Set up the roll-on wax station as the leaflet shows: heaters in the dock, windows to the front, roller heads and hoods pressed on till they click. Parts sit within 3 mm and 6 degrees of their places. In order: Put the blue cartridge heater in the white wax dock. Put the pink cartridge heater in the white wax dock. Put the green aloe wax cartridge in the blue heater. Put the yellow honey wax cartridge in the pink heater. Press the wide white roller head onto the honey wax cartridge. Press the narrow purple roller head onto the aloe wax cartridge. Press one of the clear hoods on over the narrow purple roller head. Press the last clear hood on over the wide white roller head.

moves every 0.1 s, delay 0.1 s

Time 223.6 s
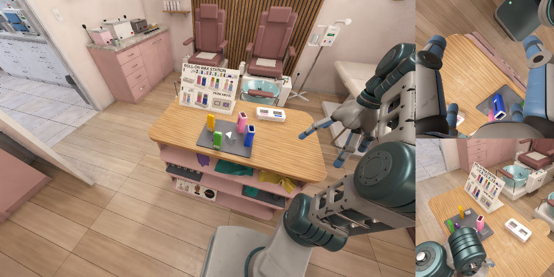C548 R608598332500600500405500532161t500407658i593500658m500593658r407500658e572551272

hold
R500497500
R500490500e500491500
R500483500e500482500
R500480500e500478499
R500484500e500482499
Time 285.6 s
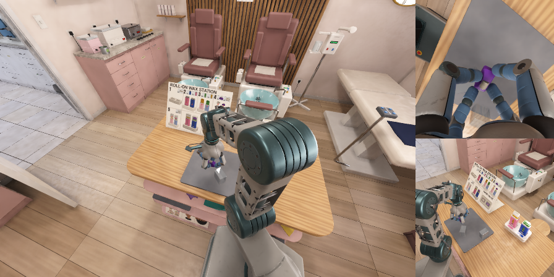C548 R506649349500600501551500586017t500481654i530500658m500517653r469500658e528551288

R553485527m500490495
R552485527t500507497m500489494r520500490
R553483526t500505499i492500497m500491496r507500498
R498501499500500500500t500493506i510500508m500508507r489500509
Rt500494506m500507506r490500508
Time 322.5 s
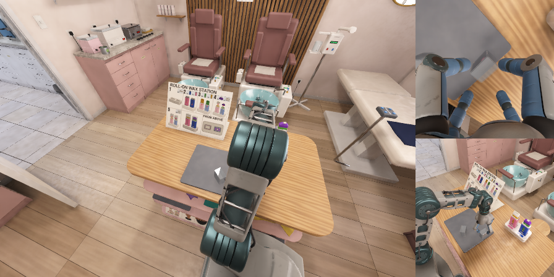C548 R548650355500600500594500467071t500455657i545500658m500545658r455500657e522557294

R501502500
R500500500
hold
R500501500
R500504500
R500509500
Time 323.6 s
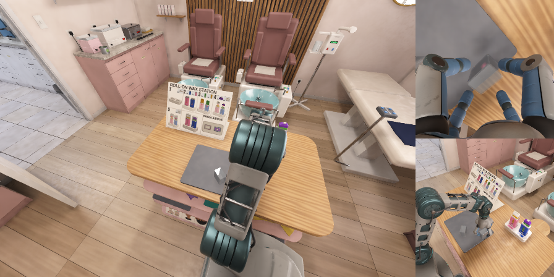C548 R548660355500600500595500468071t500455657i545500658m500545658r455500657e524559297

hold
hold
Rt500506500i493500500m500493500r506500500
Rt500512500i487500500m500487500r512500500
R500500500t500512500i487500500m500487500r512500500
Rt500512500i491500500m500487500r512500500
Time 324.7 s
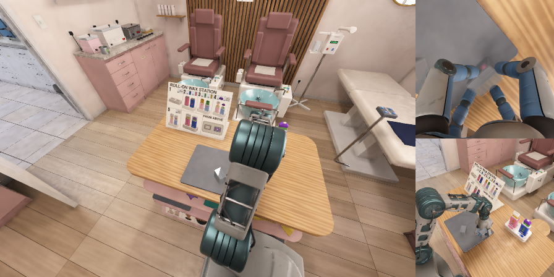C548 R548661355500600500595500468033t500473655i536500658m500526656r464500658e524560297

Rt500523487i452500471
hold
Rt500522488
hold
R500499500
R502494500500498500500
R507487502500496500500
R518479505500489500500
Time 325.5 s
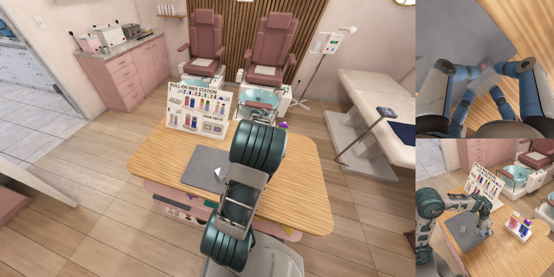C548 R549659355500600500595500470032t500474655i536500658m500525656r464500657e524559297

R530473509500482500500
R540467512500476501500
R546464513500472501500
R548463513500471500500
R548462513500471500500e525505515
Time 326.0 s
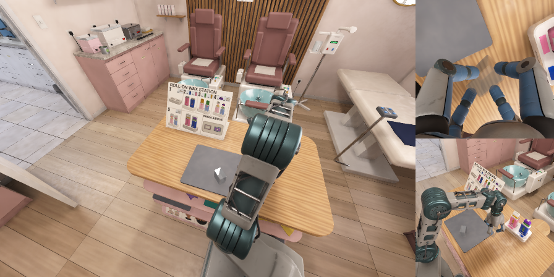C548 R568642360500600500600500509032t500474655i536500658m500525656r464500657e531558300

R547460514499471500500e528506519
R547459515499471500500e532507522
R546461519500472500500e536509525
R543464524501472500500e539515528
R536470532501471500500e540519535
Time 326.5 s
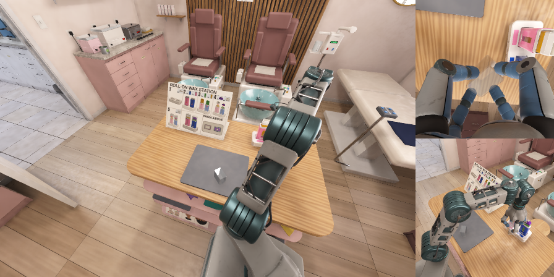C548 R592621369500600500581500559032t500474655i536500658m500525656r464500657e547561310

R528479539501471500500e541522539
R519489545501471499500
R513497546501472499500
R507505542501476499500
R504513535502480500500t500521489i452499470r547499471
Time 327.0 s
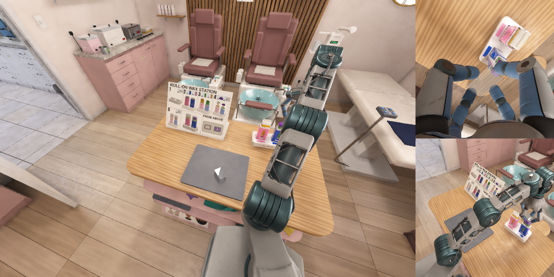C548 R604613390501600501540499591032t500474655i536500658m500525656r464500657e569573329

R501522523501486500500
R500529514500492500500
R499527508
R499520503
R500510500501500500500
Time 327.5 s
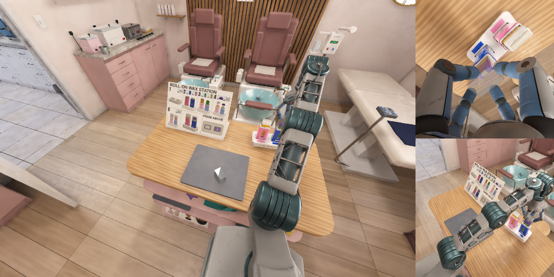C548 R605625399501600501523499597032t500474655i536500658m500525656r464500657e574581336

hold
hold
hold
R499500500
R500502501499500501500
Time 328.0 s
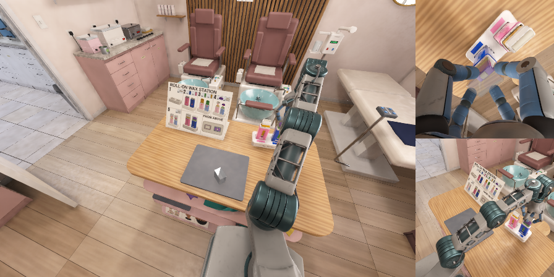C548 R605626399501600502523498597032t500474655i536500658m500525656r464500657e573580336

R500504501498500501500
R501505501
R500505500
R500505500
R500505500
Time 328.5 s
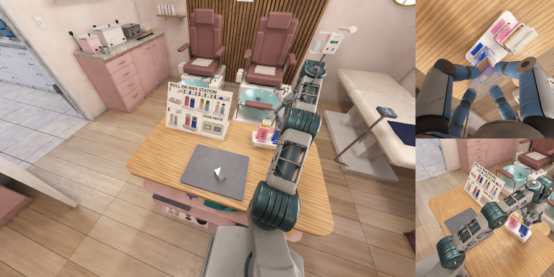C548 R605629399500600500523500597032t500474655i536500658m500525656r464500657e574582337

R500506500
R500505500
R500505500
R500506500
R500508500t500520490i452499470r547499471
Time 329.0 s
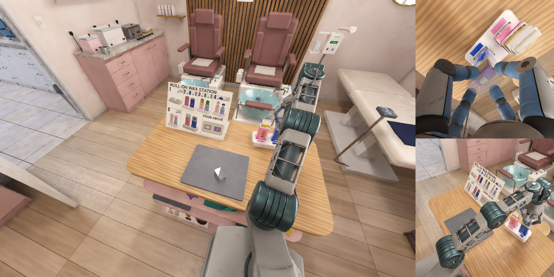C548 R605631399500600501523499597032t500474655i536500658m500525656r464500657e573582337

R500509500
R500510501
Rt500523487i452500471r546500472
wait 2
R500507501t500512494i473500489m500480489r526500489
R500505500t500500501i500500499m500499500r500500501e502496499
R500502501t500498500i502500500m500502500r498500500e504495498
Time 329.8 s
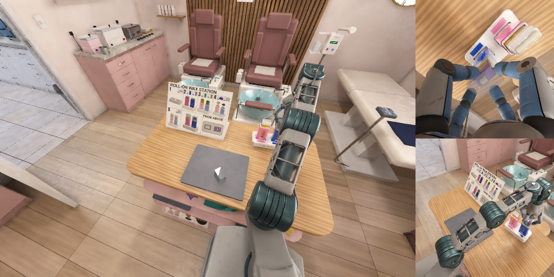C548 R605631399500600501523499597033t500474654i536500658m500525655r464500657e572581337

R500499501t500496500i504500500m500504500r496500500e505496499
R500494501t500489500i508500500m500513500r491500499
R499487499t500485502i509500500m500516501r491500500
R496481496500499500500t500489502i503500500m500512501r497500500
R490479493500498500500t500493502i501500500m500507501r499500500
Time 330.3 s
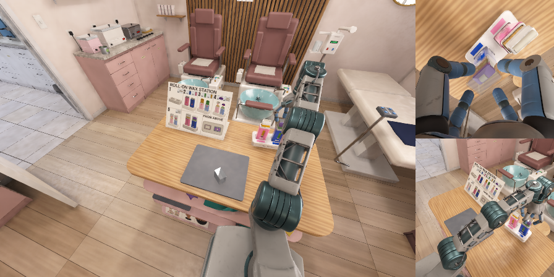C548 R605628399500600500523500597056t500462656i544500658m500537656r455500657e574579336

R478484485500495500500r501500500
R466492477500493500500
R456499470500491500500
R452504466499489500500
R450506464499489500500
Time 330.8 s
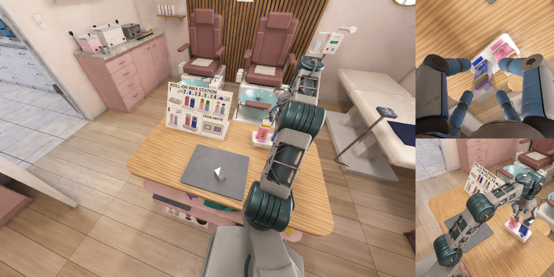C548 R592622390500600501513499599069t500456658i545500658m500544657r455500657e560566325

R449507465499489500500
R448509465499488500500
R449510466499489500500e462487465
R449510467499489500500e464490466
R448511467499489500500e468492467
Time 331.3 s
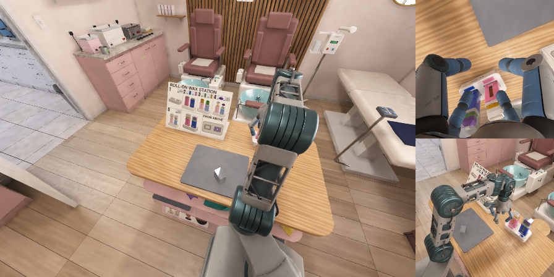C548 R564627372500600501492499600069t500456658i545500658m500544657r455500657e537554304

R450514467499489500500e472493467
R451516467499489500500e474495468
R452518467499489501500
R452520466499489501500
R455522466499490500500
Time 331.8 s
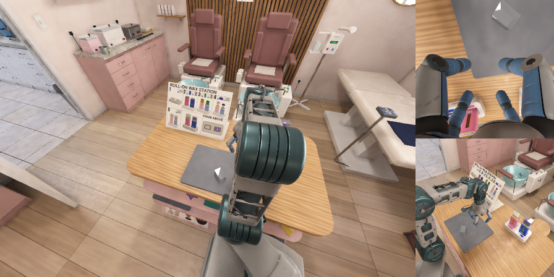C548 R537635354500600501471499596069t500456658i545500658m500544657r455500657e522551286

R457524468499490500500
R464523473500492500500
R473522479500494500500
R485518488
R494514495499498501500
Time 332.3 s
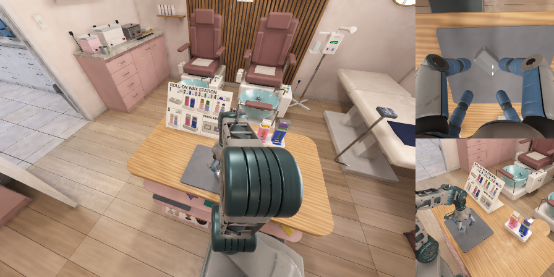C548 R516647339501600501456500590070t500456658i545500658m500544657r455500657e515550274

R499508499
hold
hold
R501500500
hold
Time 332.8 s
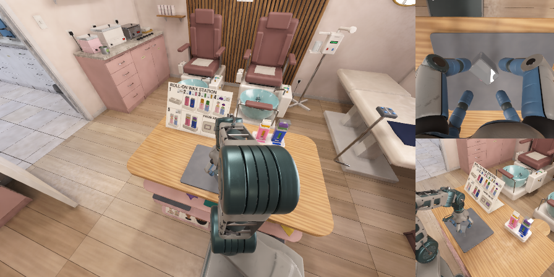C548 R515651338500600500455500589070t500456658i545500658m500544657r455500657e515551275

hold
R500504500
R500510500
R501517501
R501520501
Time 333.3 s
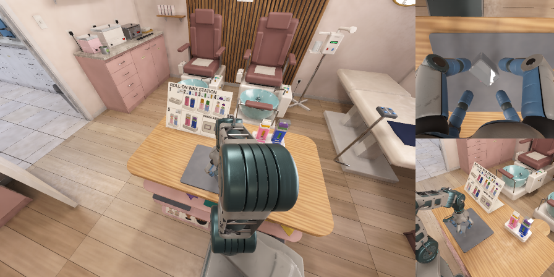C548 R515653338500600500455500589070t500456658i545500658m500544657r455500657e515551276

R500517500
R500512499
R500506500
hold
hold
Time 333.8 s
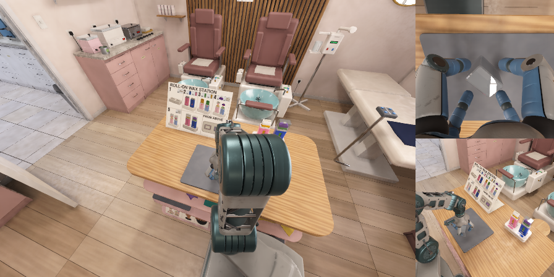C548 R515661338500600500455500589070t500456658i545500658m500544657r455500657e515551281

Rt500506500i494500500m500495500r506500500
Rt500512500i488500500m500489500r512500500
Rt500512500i488500500m500489500r512500500
Rt500509500i487500500m500489500r512500500
Rt500499499i487500500m500501500r512500500
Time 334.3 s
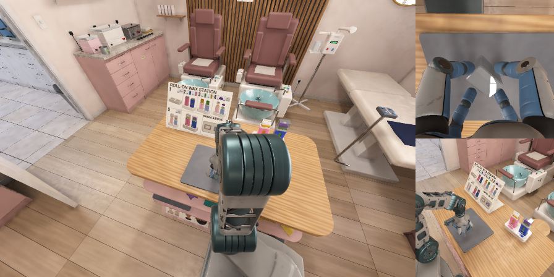C548 R515661338500600500455500589056t500464659i534500658m500538658r466500658e515551281

R500501500t500508497i492500497m500489496r507500497
Rt500521491i479500488m500470487r522500488
Rt500532485i465500477m500456476r535500477
Rt500534483i462500474m500452472r537500475
R500499500i463500475
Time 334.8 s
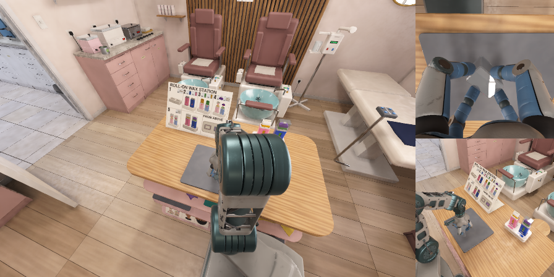C548 R515661338500600500455500589053t500465657i526500656m500537657r474500656e515551281

R501493500500499500500t500532484
R503487502
R512479508500496500500
R523474514500493500500
R536471522500490500500
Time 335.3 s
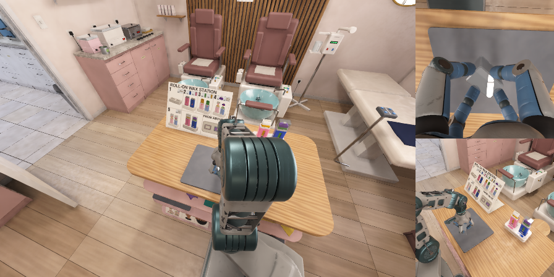C548 R518654340500600500451500587052t500466657i526500656m500537657r475500655e516551279

R543469526500488500500
R547470529500487500500e515501519
R548471530500486500500
R549473530500485499500
R550474531500485499500
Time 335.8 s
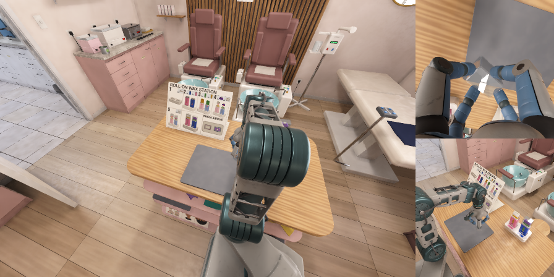C548 R542638354500600500432500573052t500466657i526500656m500537657r475500655e524551286

R549475532500486500500i464500476m500452471r535500477
R548476534500486500500
R546476537500485500500
R543476540500485500500
R538476545501486500500
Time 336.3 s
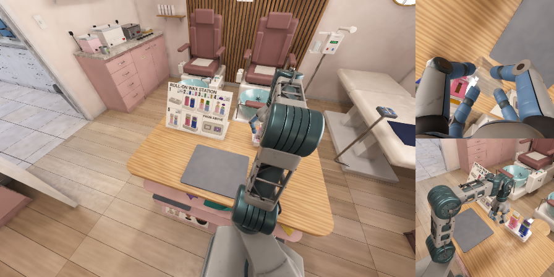C548 R567624372500600499415500552052t500466657i526500656m500537657r475500655e540554303

R532477549501486500500
R524481549501486500500
R517486547501488500500
R511495540501490500500
R506505531502492500500
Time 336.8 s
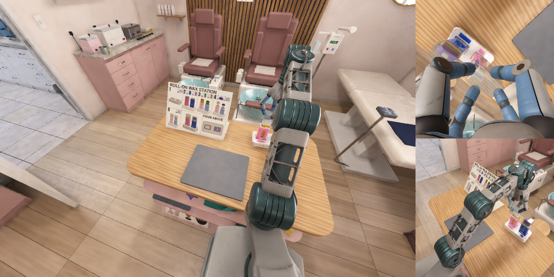C548 R582613396500600500405500530052t500466657i526500656m500537657r474500655e559567328

R503518520501495500500
R501528511
R500528505500499500500
R499520502
R499511500
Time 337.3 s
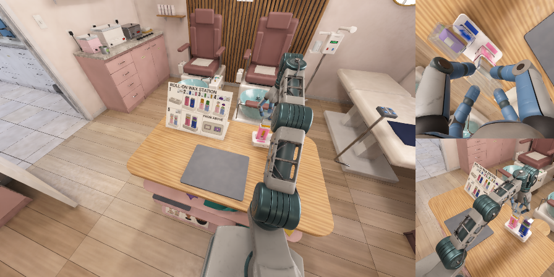C548 R583624404500600500403500523052t500466657i526500656m500537657r474500655e564576336

Ri465501477r535501477
R500500500
hold
hold
hold
R500501500
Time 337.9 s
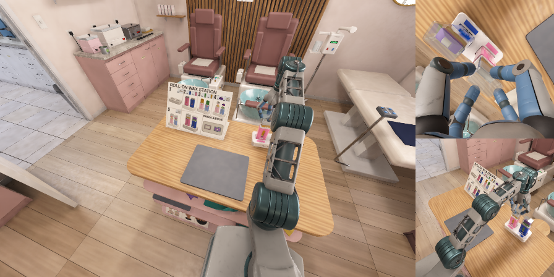C548 R583626404500600500403500523052t500466657i526500656m500537657r474500655e563575336

R500503500i465501477m499452470r535501477
R500504500i465501477m499452470r535501478
R500505500i465501477m499452470r535501478
R500505500i465501477r535501477
R500505500i465501477r535501477
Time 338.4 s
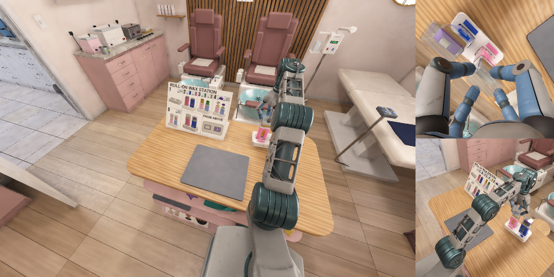C548 R583628404500600500403500524052t500466657i526500656m500537657r474500655e563574335

R500505500i465501477m499452469r535501477
R500505500i465501477m499452469r535501477
R500506500i465502477m499452469r535502478
R500506500i465502477m499452469r535502478
R500505500i465502478m499452470r535502478
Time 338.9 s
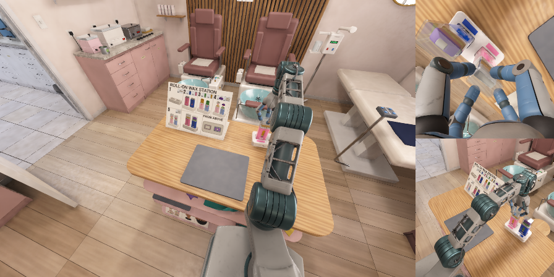C548 R583631404500600500403500524052t500466657i526500656m500537657r474500655e562575335

R500507500i465502478m499452470r535502478
R500509501i466502478m499452470r535502478
Ri466502478m499452469r535502478
Ri464500475m500453473r537500475
hold
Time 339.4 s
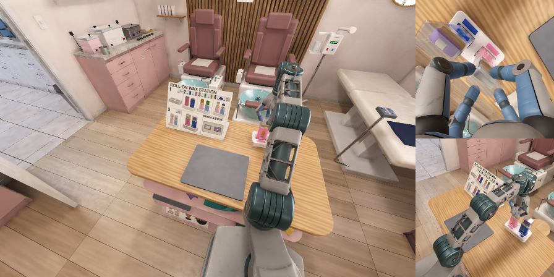C548 R583631404500600501403500523052t500466657i525500655m500537657r474500655e561575336

hold
R500506501t500520492i476500487m500469487r524500487
R500504500t500504499i496500498m500494498r504500498e502499501
R500502500t500498500i502500500m500502500r498500500
R500499500t500496500i503500500m500503500r497500500
R499494500t500492500i512500501m500507500r489500501
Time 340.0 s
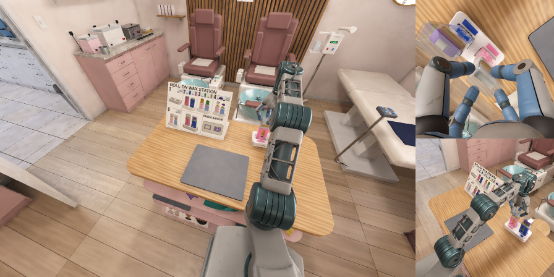C548 R583631404500600500403500524057t500463657i528500656m500539657r472500656e561574335

R499488498t500492500i516500501m500508500r484500501
R499480491t500496500i512500501m500503500r488500501
R498476481i506500501m500499500
R493479467
R489485456t500501500e485462456
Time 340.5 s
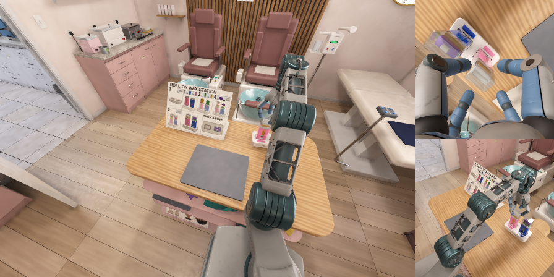C548 R582622398500600500403500524070t500456657i542500657m500544657r458500657e560571332

R488489454e485466455
R492491459e486476462
R494494471
R496496482
R499498492
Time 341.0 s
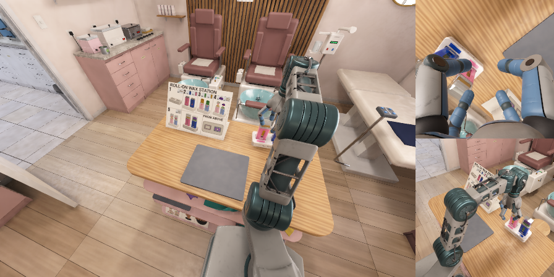C548 R577617378501600501403500523068t500457657i543500657m500544657r458500657e553556311

hold
hold
hold
R500500500
hold
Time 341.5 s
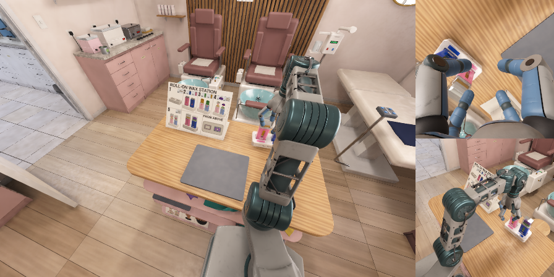C548 R577617377500600500403500523068t500457657i543500657m500544657r458500657e552555309

hold
hold
hold
hold
hold
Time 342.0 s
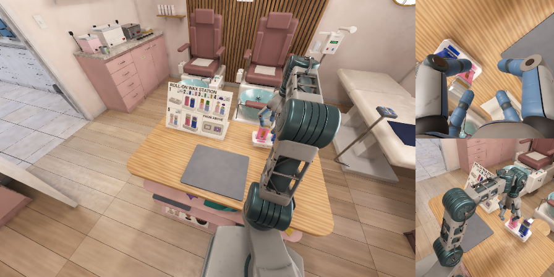C548 R577617377500600500403500523068t500457657i543500657m500544657r458500657e552555309

done
